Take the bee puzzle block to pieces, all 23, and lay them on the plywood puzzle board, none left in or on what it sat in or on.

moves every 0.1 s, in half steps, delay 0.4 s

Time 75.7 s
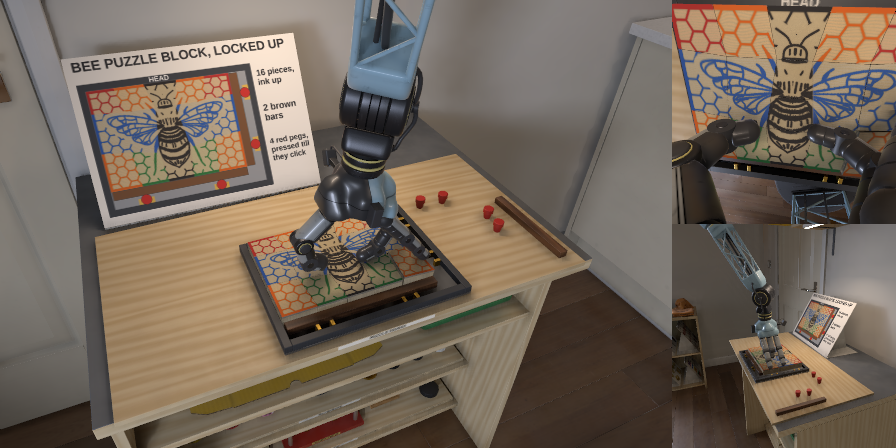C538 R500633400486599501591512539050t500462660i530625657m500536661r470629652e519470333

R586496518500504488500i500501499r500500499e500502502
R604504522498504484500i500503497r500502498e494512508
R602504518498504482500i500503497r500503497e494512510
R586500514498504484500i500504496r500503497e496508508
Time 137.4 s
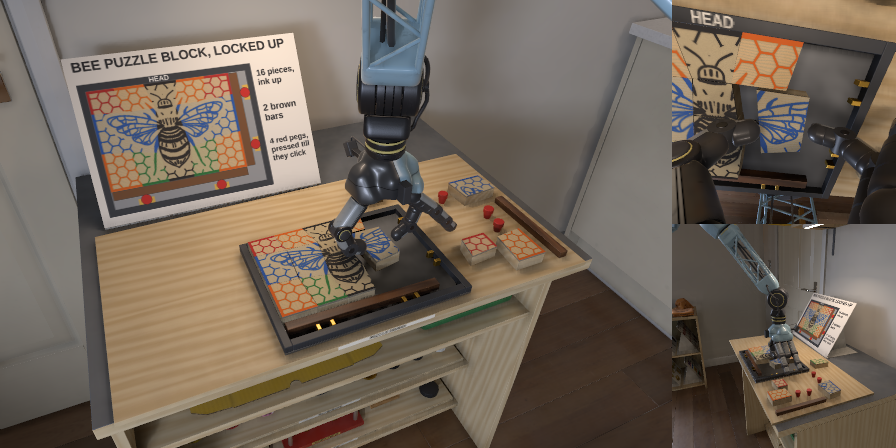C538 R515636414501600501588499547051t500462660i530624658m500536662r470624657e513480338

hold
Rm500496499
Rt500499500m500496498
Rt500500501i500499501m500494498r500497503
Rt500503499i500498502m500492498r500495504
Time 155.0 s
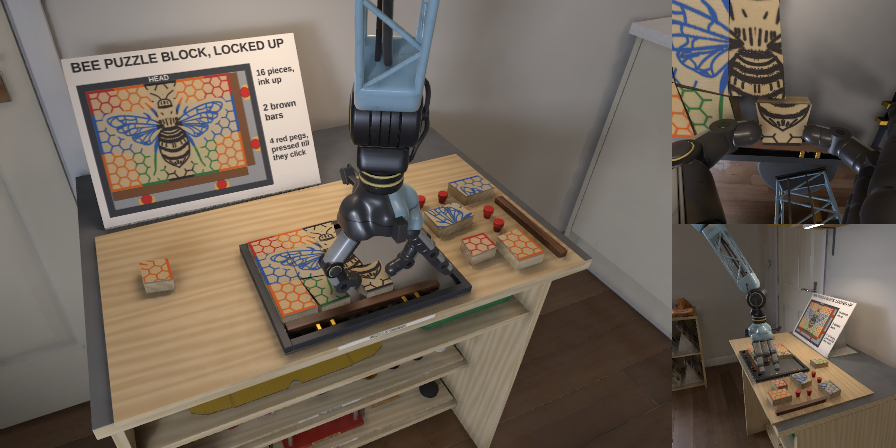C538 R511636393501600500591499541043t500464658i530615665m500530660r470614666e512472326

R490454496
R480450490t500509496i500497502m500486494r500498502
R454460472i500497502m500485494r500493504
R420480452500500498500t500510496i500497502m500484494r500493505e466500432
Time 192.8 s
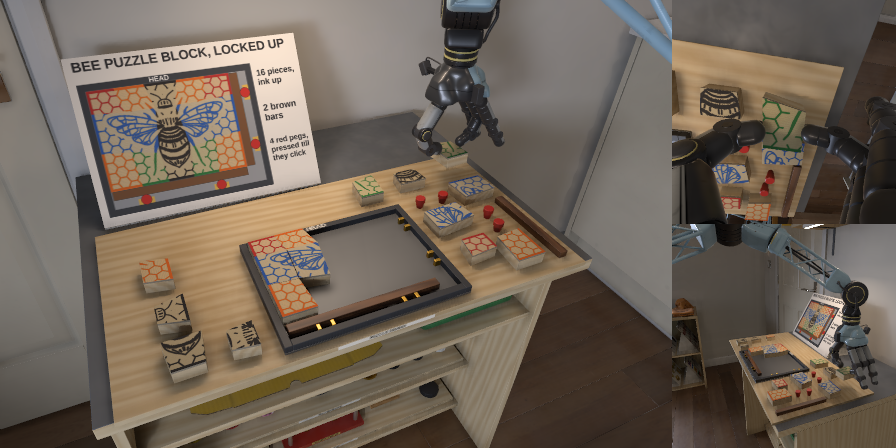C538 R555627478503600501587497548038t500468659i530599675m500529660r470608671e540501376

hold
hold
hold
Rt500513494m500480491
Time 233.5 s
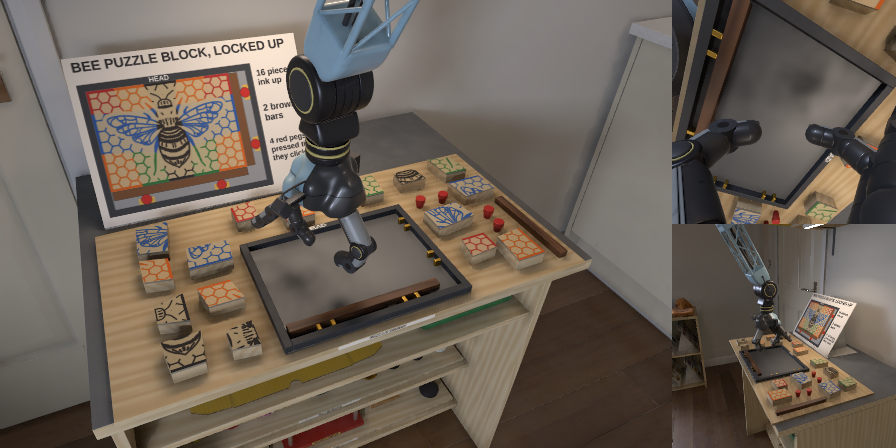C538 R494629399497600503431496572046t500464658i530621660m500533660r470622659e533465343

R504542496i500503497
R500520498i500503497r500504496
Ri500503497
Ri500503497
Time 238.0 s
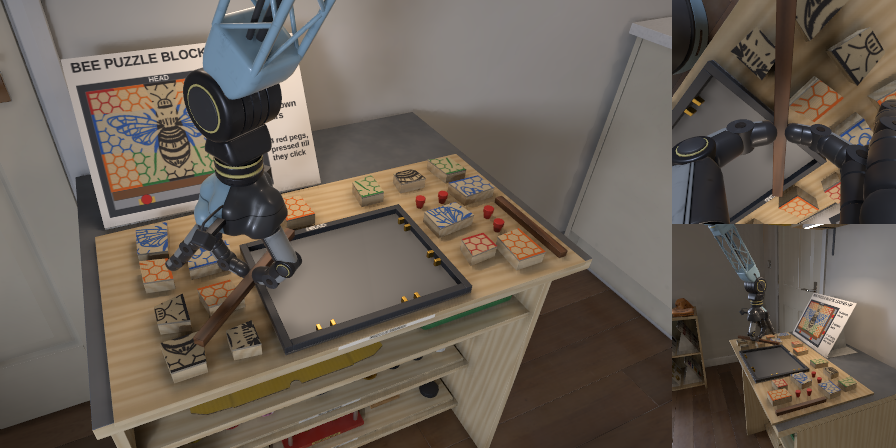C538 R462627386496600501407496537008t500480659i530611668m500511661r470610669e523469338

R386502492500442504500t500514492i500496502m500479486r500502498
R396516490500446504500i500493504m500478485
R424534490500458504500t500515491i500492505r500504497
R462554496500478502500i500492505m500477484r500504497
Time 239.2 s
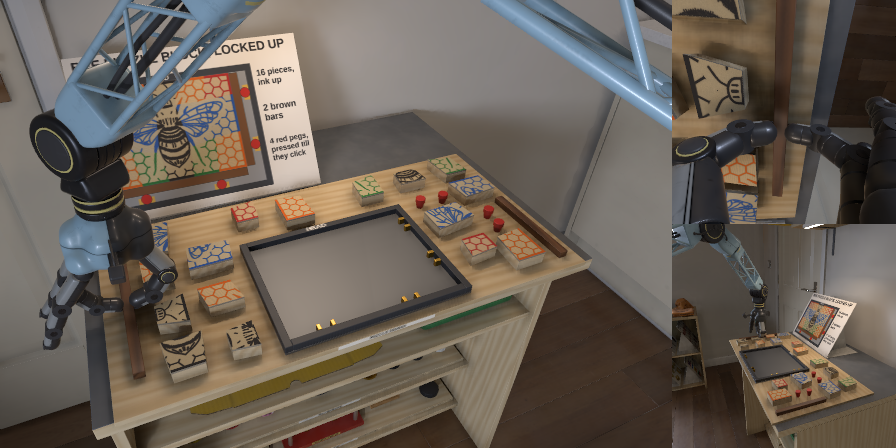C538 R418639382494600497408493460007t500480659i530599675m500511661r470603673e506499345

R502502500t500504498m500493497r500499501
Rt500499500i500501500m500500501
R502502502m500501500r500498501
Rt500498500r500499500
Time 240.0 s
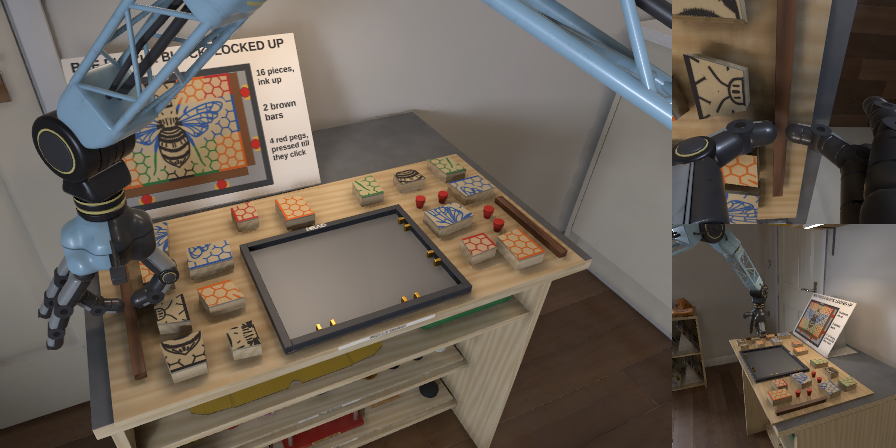C538 R418639382494600497408493461009t500480659i530597676m500512661r470605672e506499345

R504440496t500491501i500520487m500512500r500515489
R512430496t500490500i500516489m500511500r500512490
R522426488502500498500t500489502i500513491m500511500r500506495
R530422482502500494500t500489507i500508494m500511504r500505496
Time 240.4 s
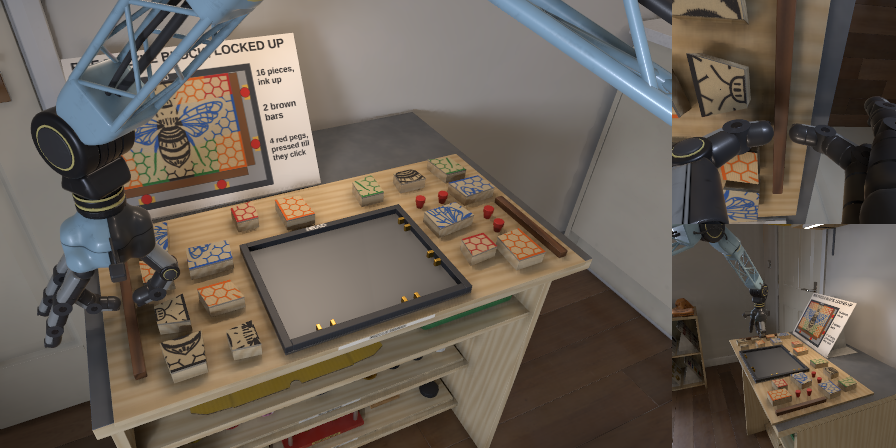C538 R418637382494600497408493461019t500475659i530601674m500517660r470608670e506499345

R540422474502500492500t500488512i500505496m500512509
R544426474502500492500t500489515m500510513r500505496
R542436476502500492500m500505510
R534450478t500497505m500504507
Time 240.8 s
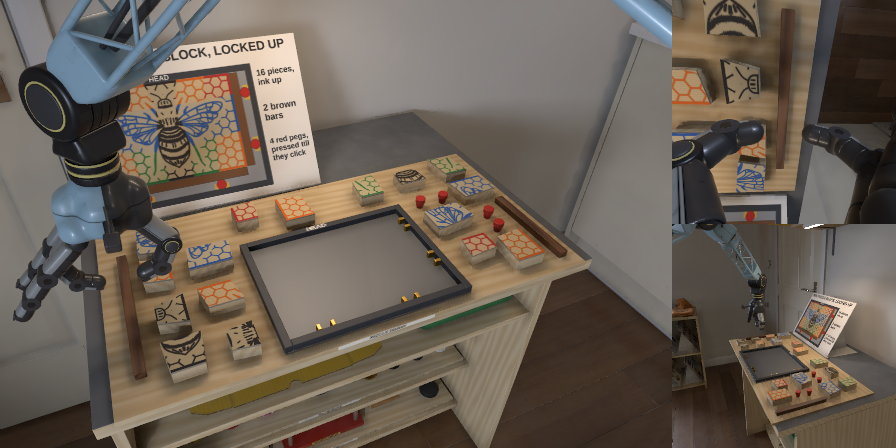C538 R421623380494600498408494460044t500464660i530621660m500531661r470619662e510489343

R520472486500500496500t500498501
Rt500501499m500502502r500502498
Rt500503498
Rt500503498
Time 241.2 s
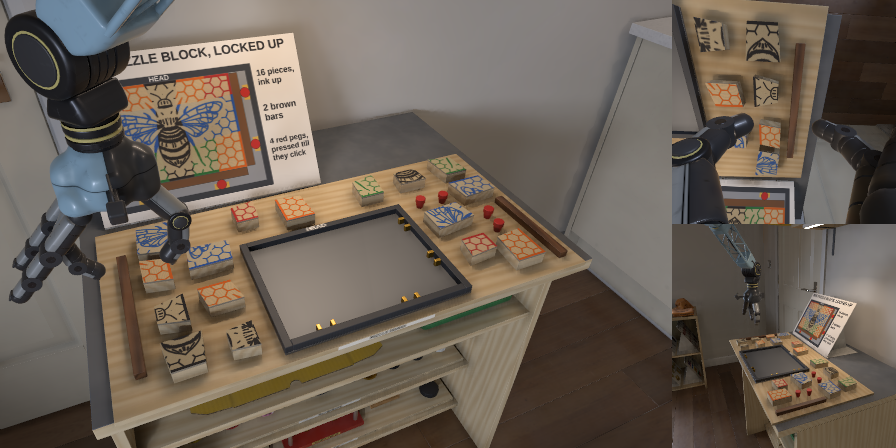C538 R430609375498600500408498460069t500451675i530625657m500543674r470623658e516475336

Rt500501499r500503497
hold
hold
hold
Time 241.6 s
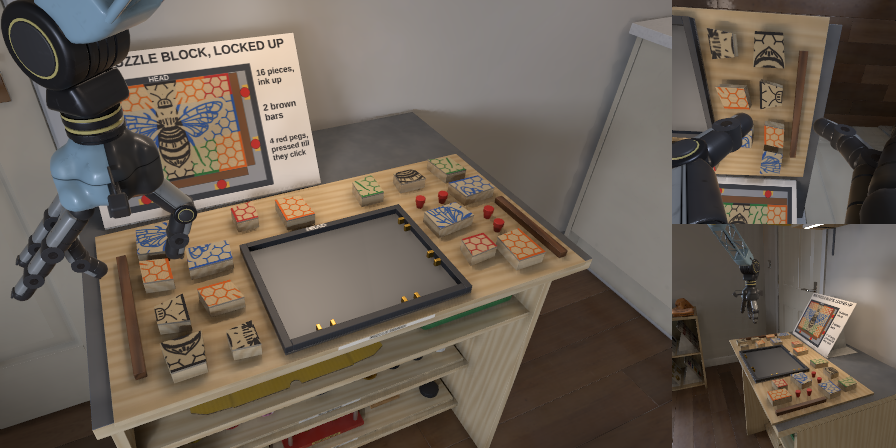C538 R431607374499600500408499460071t500452675i530625657m500546677r470623659e518472334

hold
hold
hold
R502500500
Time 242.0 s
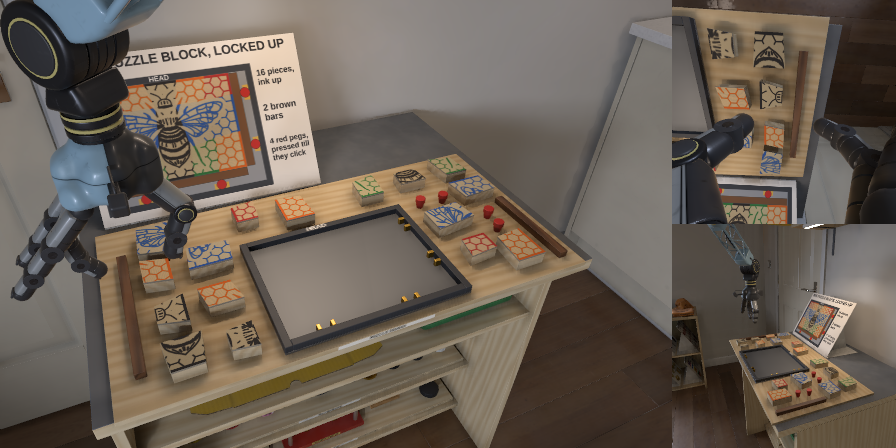C538 R431607374499600500408499460070t500453674i530625657m500546677r470622659e518472334

hold
hold
hold
hold
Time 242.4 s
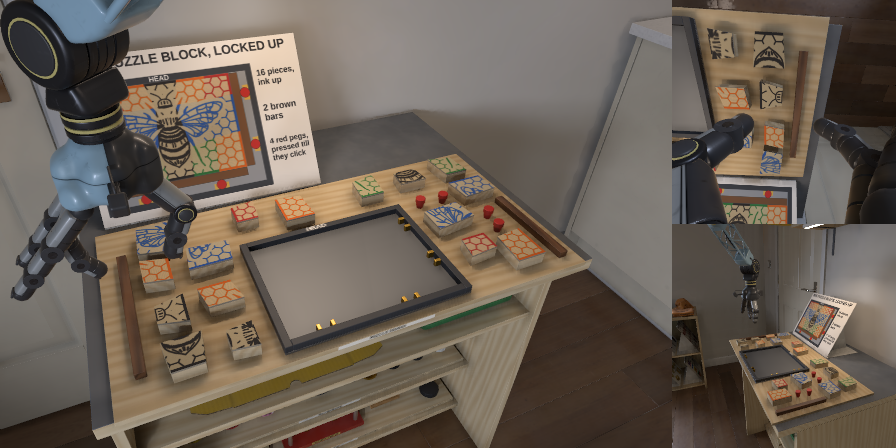C538 R431607374499600500408499460070t500453674i530625657m500546677r470622659e518472334

done
